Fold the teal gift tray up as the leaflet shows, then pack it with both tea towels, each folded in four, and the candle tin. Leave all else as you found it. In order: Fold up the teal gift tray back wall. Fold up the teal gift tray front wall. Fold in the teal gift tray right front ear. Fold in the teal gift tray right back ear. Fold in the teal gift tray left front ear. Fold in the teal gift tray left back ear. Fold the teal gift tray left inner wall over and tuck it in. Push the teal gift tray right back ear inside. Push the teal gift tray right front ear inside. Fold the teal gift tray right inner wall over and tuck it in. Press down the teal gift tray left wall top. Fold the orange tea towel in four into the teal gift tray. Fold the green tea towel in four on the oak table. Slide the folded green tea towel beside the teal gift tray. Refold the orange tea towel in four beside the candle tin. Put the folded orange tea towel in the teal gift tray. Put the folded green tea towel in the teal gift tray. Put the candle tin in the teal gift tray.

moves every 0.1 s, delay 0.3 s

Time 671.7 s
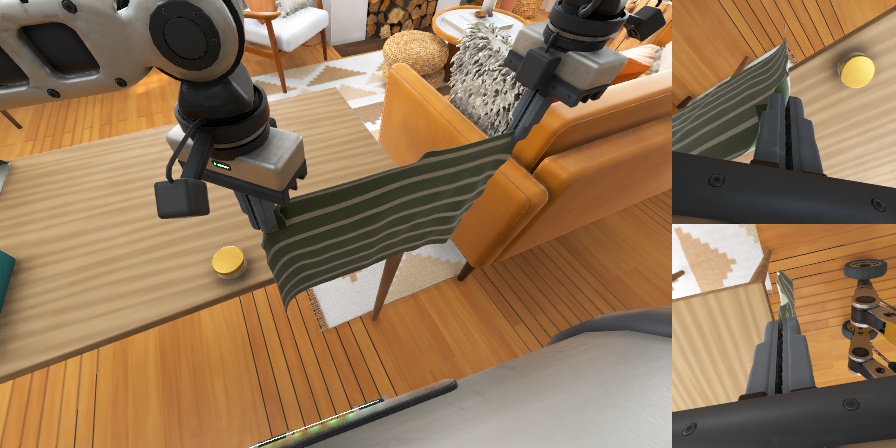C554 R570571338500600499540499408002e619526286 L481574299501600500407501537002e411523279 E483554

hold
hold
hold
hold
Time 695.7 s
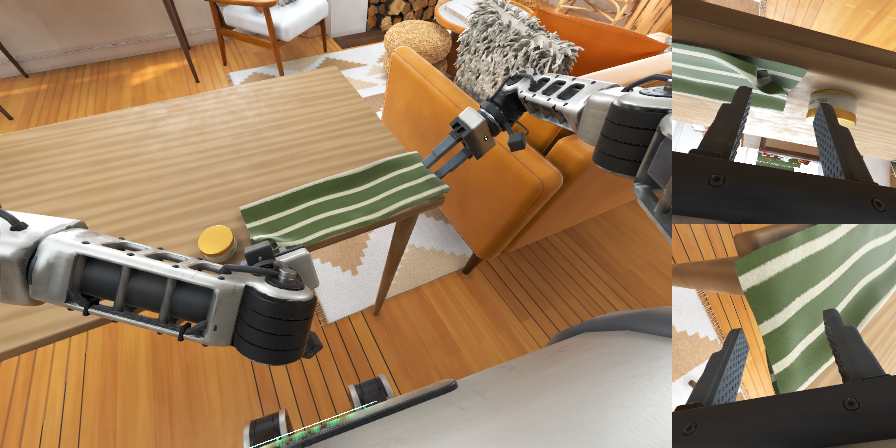C554 R554614362431567471439425473060e587550312 L475604303472571565408500461050e419553279 E483554

R496505498
R497504498
R497503499
R496504499
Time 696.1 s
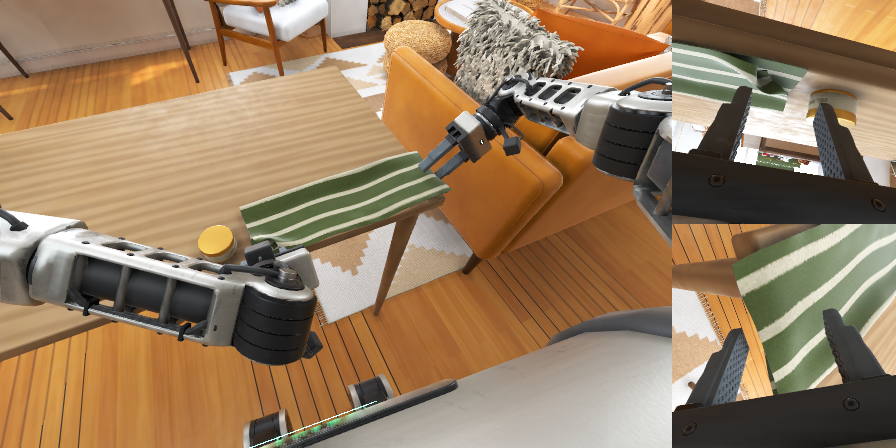C554 R552616362431567471439426473060e587551311 L475604303472571565408500461050e419553279 E483554

R496504498
R497504498
R498504499
hold
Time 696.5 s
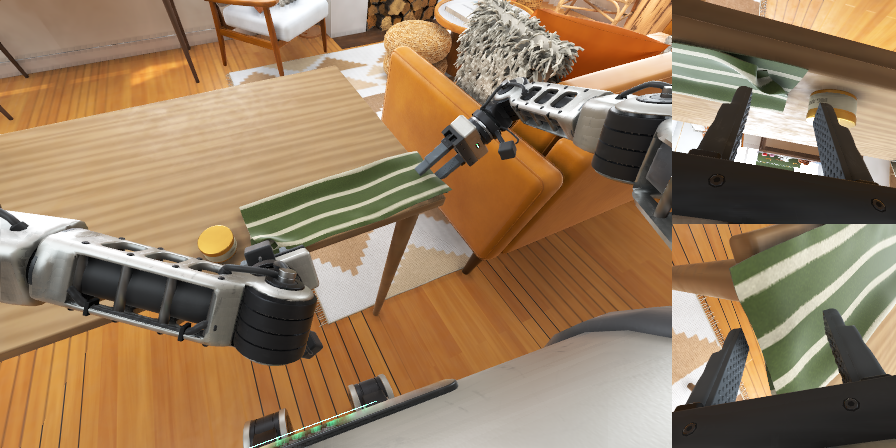C554 R551617361431567471439426473060e587552311 L475604303472571565408500461050e419553279 E483554

hold
hold
R500499500500500500494
R500498500500500500488
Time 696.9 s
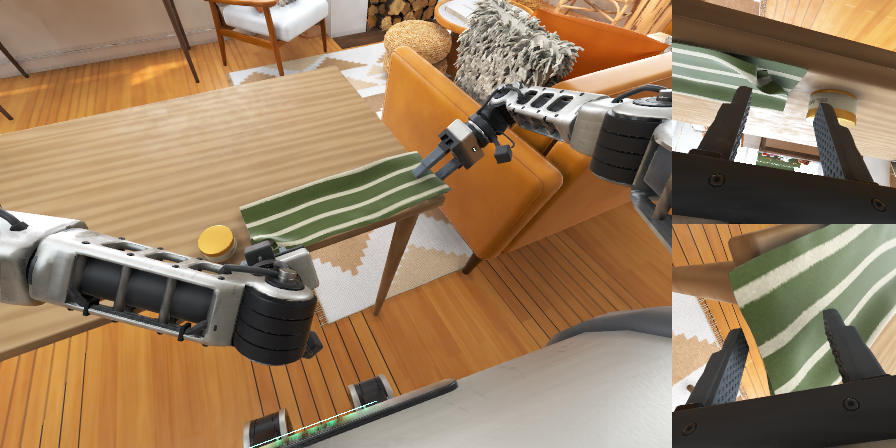C554 R550619361431567471439425473060e587552311 L475604303472571565408500461050e419553279 E483554

R501497501
R502497501500500500494
R503498501
R502497501500500500494
